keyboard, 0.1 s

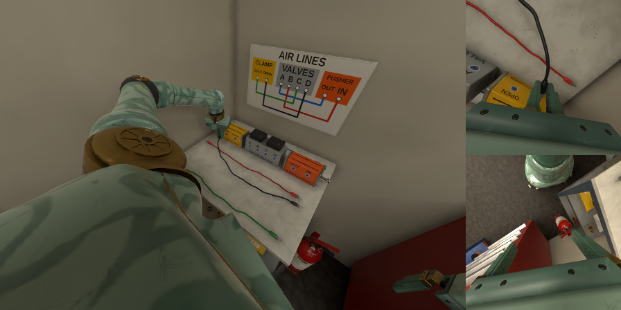R 364 401 -17, 0 100 0, -52 0 85, 110. L -65 495 641, 5 99 12, -95 2 30, 12. Base. Head 59 45. Camera 586, 0 70 71, 100 0 0

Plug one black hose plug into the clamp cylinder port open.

L> d12 f8 s2 e6 x12
